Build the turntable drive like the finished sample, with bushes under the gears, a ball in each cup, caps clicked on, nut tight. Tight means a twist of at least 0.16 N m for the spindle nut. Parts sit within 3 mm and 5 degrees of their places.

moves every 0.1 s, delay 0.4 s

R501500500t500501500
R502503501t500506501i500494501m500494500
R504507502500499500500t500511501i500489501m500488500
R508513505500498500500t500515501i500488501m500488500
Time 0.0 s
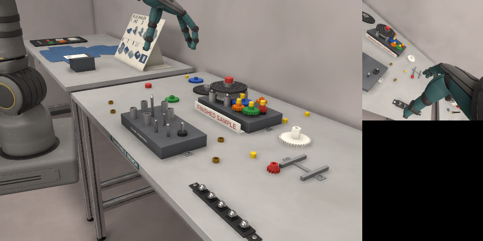C523 R493530427500600501595500531081t513490603i518589604m503589605e398495444

R512520507500496500500t500513500i500489500m500488500
R517528510500494500500t500511500i500489500m500488500
R522536512500492500500t500504500i500498500m500498500
R526542515500490500500t501517498i500490499m500494499
R528546517500488500500t500503500i500497500m500496500
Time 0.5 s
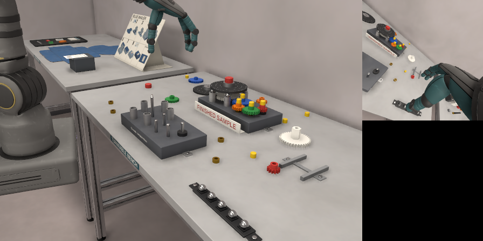C523 R494532428500600501595500532063t513502605i518577606m503578605e399495444

R528547518500486500500t500509499i500494499m500495499
R527548519500485500500t500495500i500501500m500498500
R527548519500484500500t500496500
R528549519500484499500
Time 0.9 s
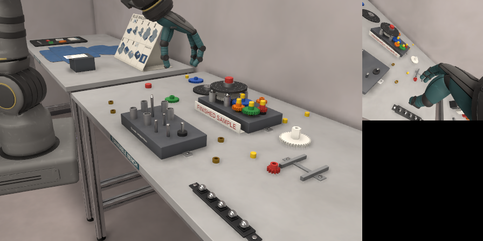C523 R501544432500600501592500540041t513515604i518568605m503570605e406495443

R528549518500484499500
R528549518500484499500
R526549516500485500500
R524552514500485500500
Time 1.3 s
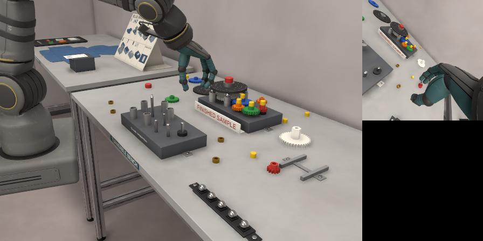C523 R509559438499600501584500555041t513513604i518567605m503567605e417498441

R519553511500487500500
R514553508501488499500
R509548506501490499500
R505542503500493499500
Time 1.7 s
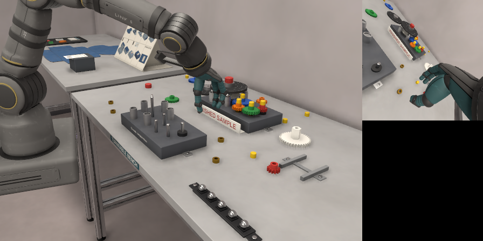C523 R518574443499600500573500569042t513512604i518567605m503567605e430504439

R503533502500495500500
R501524501500497500500
R501514501500498500500
R500507501
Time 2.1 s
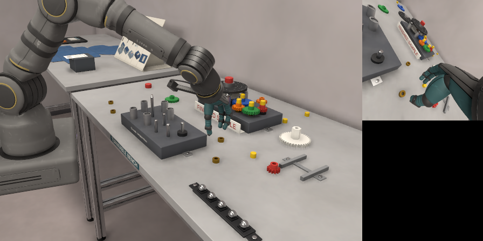C523 R522591446499600501563500578042t513512604i518567605m503567605e440510436

hold
hold
hold
R500500500
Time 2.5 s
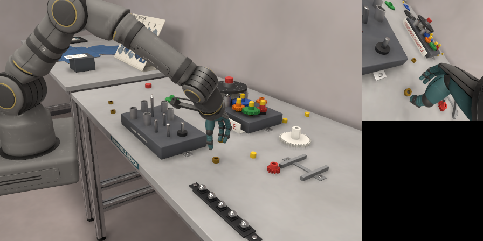C523 R523598447499600501560500580042t513512604i518567605m503567605e443513435

R500502499
R500505499
R500509500
R499513500
R499518501
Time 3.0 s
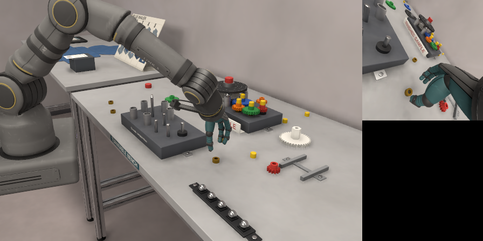C523 R523599447500600501560500580042t513512604i518567605m503567605e443513435

R500520501
R500519501
R499517501
R499512500
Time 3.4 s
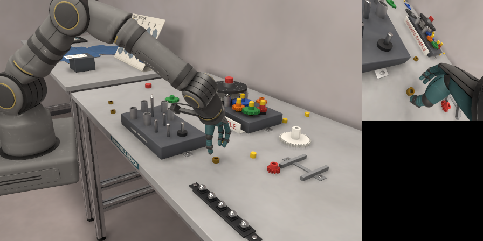C523 R522603447500600501560500580042t513512604i518567605m503567605e444514435

R499509500
hold
hold
hold
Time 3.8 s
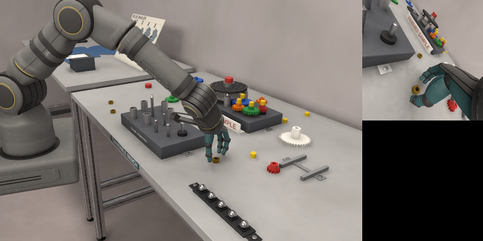C523 R522608447500600501560500580042t513512604i518567605m503567605e446516434

hold
Rt500505500i500495500m500496500
hold
Rt500505500i500495500m500496500
Rt500504500i500495500m500496500
Rt500504500i500495500m500496500
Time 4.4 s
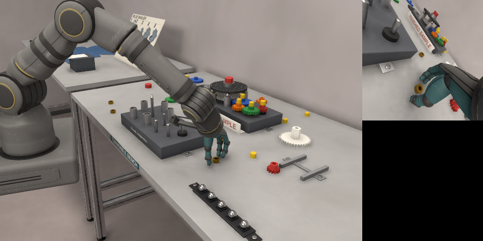C523 R522610447500600501560500580042t513512604i518567605m503567605e446517434

Ri500495500m500496500
Rt500503500i500495500m500496500
Rt500503500i500495500m500496500
Rt500503500i500495500m500496500
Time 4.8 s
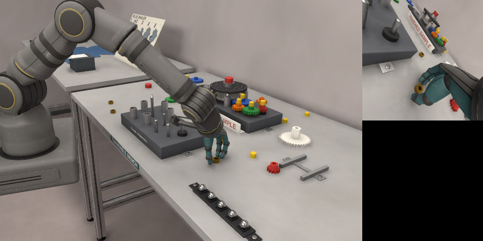C523 R522610447500600501560500580031t513518604i518560605m504561605e446517434

Rt499504500i500495500m500496500
Rt499504500i500495500m500496500
Rt500504500i500495500m500496500
Rt500499500i500498500m500496500
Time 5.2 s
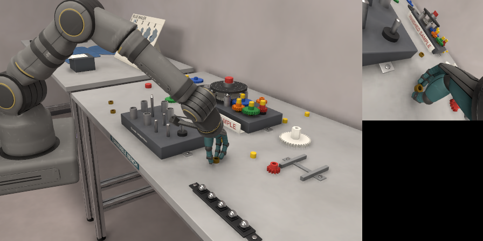C523 R522610447500600501560500580022t513521604i518554605m504557605e446517434

Ri500500499m500498500
Rt501506499i500496499m500500499
Rt501513497i500493498m500499499
Rt501516496i499490497m500498499
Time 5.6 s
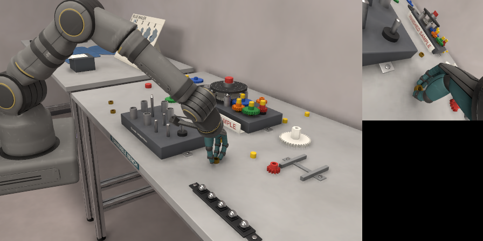C523 R522609447500600501560500580015t512524605i518550606m504552605e446517434

Rt501513496m500496499
Rt501512496m500494498
Rt501509497i500493497
Rt501507498i500495498m500495498
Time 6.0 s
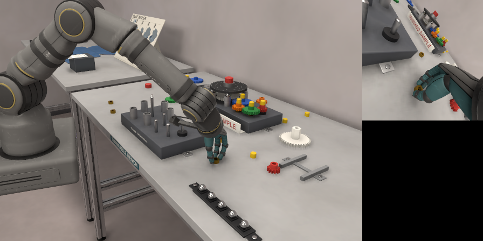C523 R522610447500600501560500580011t513526604i518548605m503552605e446517434

R500497500
R500492500
R500485499t500508498
R499478499500499500500
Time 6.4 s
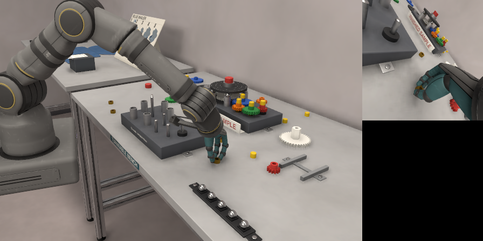C523 R522609447500600501560500580010t513527604i518546605m503552605e446517434

R498470499500497500500
R496463501500494500500
R490458504500490500500
R484456508500487500500
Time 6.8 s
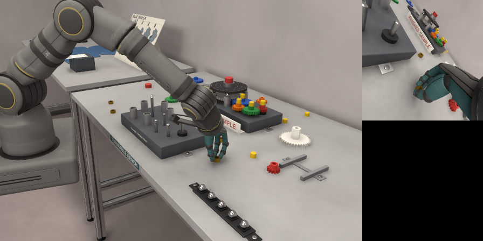C523 R522607447500600501560500580010t513526604i518546605m503552605e445515434

R477458513500485500500
R472464517501484501500t500510497i499495498
R465472520500482501500t500511497i499494498m501495498
R461479521500482501500t501513496
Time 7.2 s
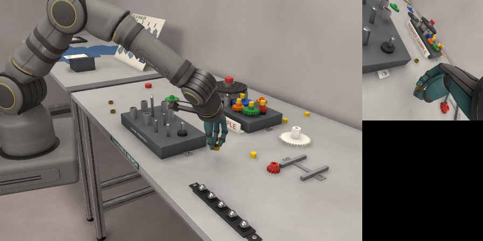C523 R520596447500600500555500584010t513526604i518546605m503552605e440511435

R457486522500482501500
R457492523500483500500i500494498m501494498
R459497524501484500500
R462501522501487501500
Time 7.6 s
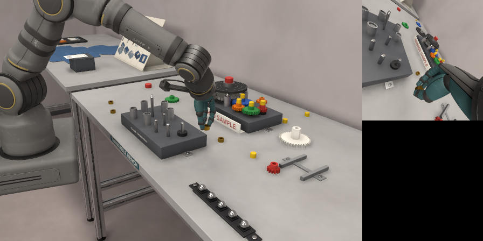C523 R511584452500600501539500592010t512526604i517546605m503552605e432505438

R467504519500490501500
R473505516500492501500
R481505512
R488504508
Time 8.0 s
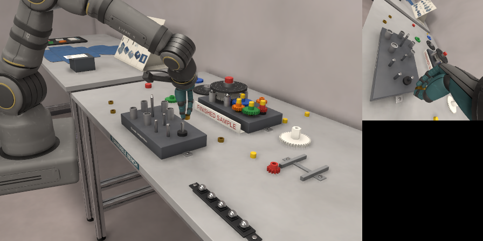C523 R498582459500600501522499598010t512527604i518546605m504552605e424500440

R494502505
R497501502500499500500
hold
hold
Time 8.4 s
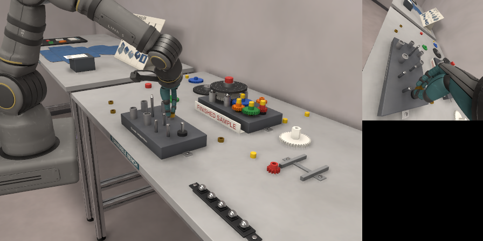C523 R489583464500600500513500599010t512527604i518546605m504552605e420499442

hold
R501500500
R501502500
R501505501
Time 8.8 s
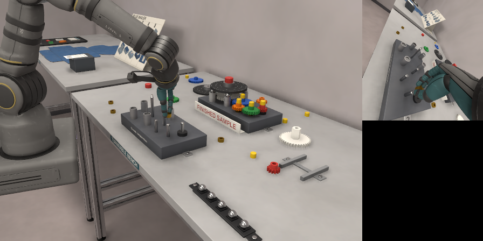C523 R488584465500600500512500599010t512527604i518546605m504552605e420499442

R501506501
R500507501
R500507501
R500508501
R500508501
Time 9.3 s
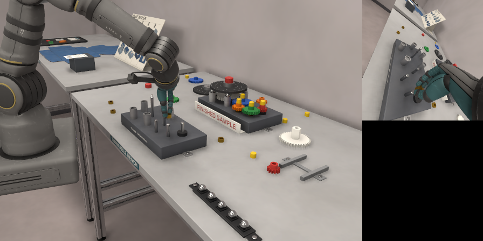C523 R488585465499600500512500599010t512527604i518546605m504552605e421499442

R499508501
R499507500
R499505500
R500504499
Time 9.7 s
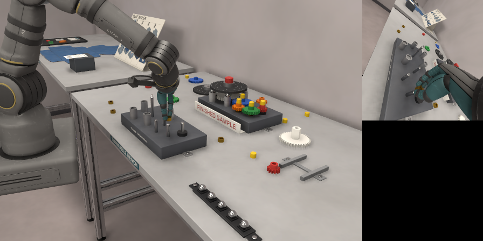C523 R488587466499600501512500599010t512527604i518546605m504552605e422499441

R501504499
R501504499t502511497m500493497
R501504500
R500504500
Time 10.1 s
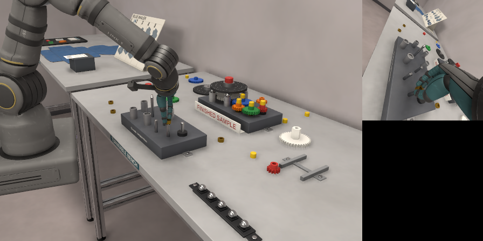C523 R488589466499600501512500599010t512527604i518546605m504552605e422499441

R500504500
R500505500
R500506499
R500507500500500501500
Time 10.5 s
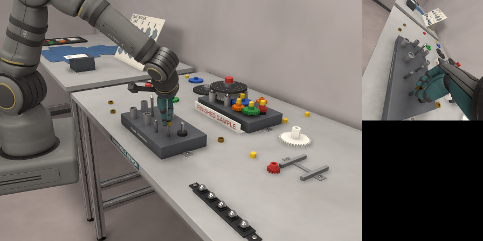C523 R488591466500600500512500599010t513526604i518546605m503552605e423500441

R500507500
R500507500
R500507500
R501507500
